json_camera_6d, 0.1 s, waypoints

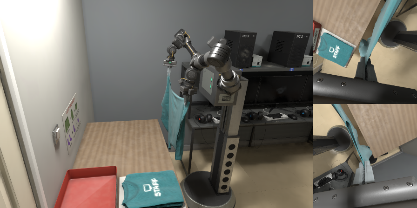R 110 -262 1826, -9 94 34, -99 -12 7, 3. L 202 -4 1411, -11 92 37, 91 -6 41, 3. Base. Camera 1025, 2 -92 -39
{"right": {"position": [0.110, -0.262, 1.826], "rotation": [-0.102, 0.330, -0.938, -0.991, -0.121, 0.066], "gripper": 0.003}, "left": {"position": [0.202, -0.004, 1.411], "rotation": [-0.403, -0.384, 0.831, 0.908, -0.060, 0.414], "gripper": 0.003}, "base": [0.000, 0.000, 0.000]}

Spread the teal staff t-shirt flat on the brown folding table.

{"right": {"position": [0.110, -0.263, 1.825], "rotation": [-0.110, 0.325, -0.939, -0.989, -0.126, 0.073], "gripper": 0.000}, "left": {"position": [0.202, -0.004, 1.410], "rotation": [-0.403, -0.385, 0.830, 0.908, -0.056, 0.415], "gripper": 0.000}, "base": [0.000, 0.000, -0.001]}
